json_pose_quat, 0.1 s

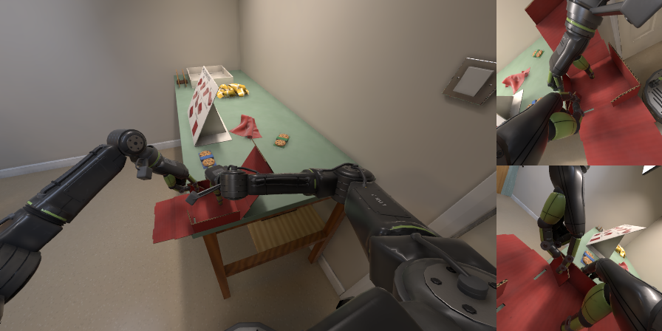R 536 -93 891, 27 3 -96, 96 8 27, 93, tips 15 -8 124, 21 99 126, 4 101 125, -12 101 122, -28 101 104. L 547 27 913, -3 20 -98, -15 97 21, 0, tips 32 -78 94, 29 -109 121, 5 -40 64, -9 -37 58, -22 -37 55. Base. Camera 100 -34 1369, 69 -30 -66, -40 -92 0
{"right": {"position": [0.536, -0.093, 0.891], "rotation": [0.091, 0.669, 0.731, 0.102], "gripper": 0.093, "thumb": [0.015, -0.008, 0.124], "index": [0.021, 0.099, 0.126], "middle": [0.004, 0.101, 0.125], "ring": [-0.012, 0.101, 0.122], "little": [-0.028, 0.101, 0.104]}, "left": {"position": [0.547, 0.027, 0.913], "rotation": [0.009, 0.077, -0.992, -0.104], "gripper": 0.000, "thumb": [0.032, -0.078, 0.094], "index": [0.029, -0.109, 0.121], "middle": [0.005, -0.040, 0.064], "ring": [-0.009, -0.037, 0.058], "little": [-0.022, -0.037, 0.055]}, "base": [0.000, 0.000, 0.000]}

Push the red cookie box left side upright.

{"right": {"position": [0.535, -0.094, 0.882], "rotation": [0.095, 0.669, 0.730, 0.103], "gripper": 0.094, "thumb": [0.017, -0.010, 0.123], "index": [0.021, 0.100, 0.125]}, "left": {"position": [0.549, 0.024, 0.913], "rotation": [0.008, 0.077, -0.992, -0.104], "index": [0.029, -0.110, 0.121], "ring": [-0.009, -0.037, 0.059], "little": [-0.021, -0.037, 0.056]}}
